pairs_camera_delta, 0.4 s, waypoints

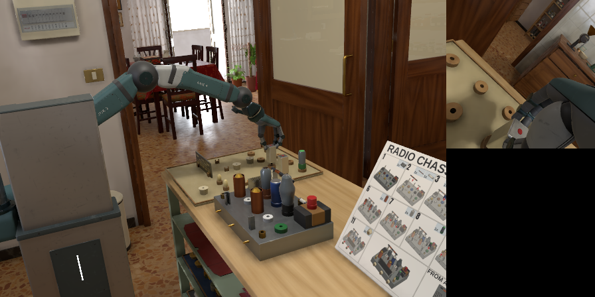R 180 -11 1568, 8 94 32, 92 -20 35, 24, tips 14 27 124, 21 65 126, 4 67 125. Base. Camera 1422, -8 -94 -32

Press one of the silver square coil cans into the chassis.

position x=-20 y=-77 z=-32 rotation rx=-0.1 ry=+0.1 rz=+0.0 grip=-15 thumb thumb_x=+4 thumb_y=+27 thumb_z=-9 index index_x=-1 index_y=-19 index_z=-6 middle middle_x=+0 middle_y=-7 middle_z=-2 | base forward=+0 left=+0 turn_left=+0.0
